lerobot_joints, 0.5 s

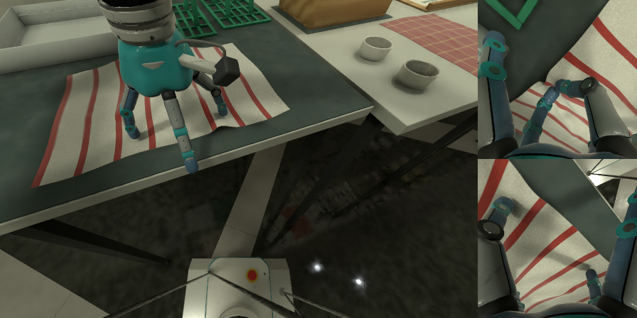R joints 76 2 -81 78 71 -82 -19, 360 92 18, 4 1 -100, -35 94 0, 124, tips 0 -69 123, 95 0 109, 0 69 123, -95 0 109. L joints 75 33 -76 66 -97 79 -23, 563 171 52, 3 1 -100, 34 -94 0, 0, tips 0 6 120, 77 0 121, 0 -6 120, -76 0 122. Torso joints 495. Base. Head 0 56. Camera 147 0 226, 56 0 -83, 0 -100 0
{"right_j1.pos": 76.0, "right_j2.pos": 2.3, "right_j3.pos": -80.7, "right_j4.pos": 78.3, "right_j5.pos": 70.9, "right_j6.pos": -81.9, "right_j7.pos": -19.2, "right_grip.pos": 98, "right_thumb_x.pos": 0.0, "right_thumb_y.pos": -68.8, "right_thumb_z.pos": 123.3, "right_index_x.pos": 95.2, "right_index_y.pos": 0.0, "right_index_z.pos": 109.5, "right_middle_x.pos": 0.0, "right_middle_y.pos": 68.8, "right_middle_z.pos": 123.2, "right_ring_x.pos": -95.3, "right_ring_y.pos": 0.0, "right_ring_z.pos": 109.5, "left_j1.pos": 75.2, "left_j2.pos": 33.2, "left_j3.pos": -76.5, "left_j4.pos": 65.7, "left_j5.pos": -97.5, "left_j6.pos": 78.5, "left_j7.pos": -22.6, "left_grip.pos": 0, "left_thumb_x.pos": 0.0, "left_thumb_y.pos": 5.9, "left_thumb_z.pos": 120.2, "left_index_x.pos": 77.4, "left_index_y.pos": 0.0, "left_index_z.pos": 121.4, "left_middle_x.pos": 0.0, "left_middle_y.pos": -5.7, "left_middle_z.pos": 119.8, "left_ring_x.pos": -76.0, "left_ring_y.pos": 0.0, "left_ring_z.pos": 121.6, "t1.pos": 495.1, "forward.pos": 0.0, "left.pos": 0.0, "turn_left.pos": 0.0, "pan.pos": 0.1, "tilt.pos": 56.0}

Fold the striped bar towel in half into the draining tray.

{"right_j1.pos": 75.6, "right_j2.pos": 2.2, "right_j3.pos": -81.0, "right_j4.pos": 78.1, "right_j5.pos": 70.5, "right_j6.pos": -81.6, "right_j7.pos": -19.2, "right_grip.pos": 98, "right_thumb_x.pos": 0.0, "right_thumb_y.pos": -68.7, "right_thumb_z.pos": 123.3, "right_index_x.pos": 96.9, "right_index_y.pos": 0.0, "right_index_z.pos": 107.8, "right_middle_x.pos": 0.0, "right_middle_y.pos": 68.7, "right_middle_z.pos": 123.3, "right_ring_x.pos": -96.9, "right_ring_y.pos": 0.0, "right_ring_z.pos": 107.7, "left_j1.pos": 75.2, "left_j2.pos": 33.2, "left_j3.pos": -76.5, "left_j4.pos": 65.7, "left_j5.pos": -97.5, "left_j6.pos": 78.5, "left_j7.pos": -22.6, "left_grip.pos": 0, "left_thumb_x.pos": 0.0, "left_thumb_y.pos": -14.5, "left_thumb_z.pos": 104.2, "left_index_x.pos": 77.0, "left_index_y.pos": 0.0, "left_index_z.pos": 121.6, "left_middle_x.pos": 0.0, "left_middle_y.pos": 23.3, "left_middle_z.pos": 92.8, "left_ring_x.pos": -76.5, "left_ring_y.pos": 0.0, "left_ring_z.pos": 121.4, "t1.pos": 495.1, "forward.pos": 0.0, "left.pos": 0.0, "turn_left.pos": 0.0, "pan.pos": 0.1, "tilt.pos": 56.0}
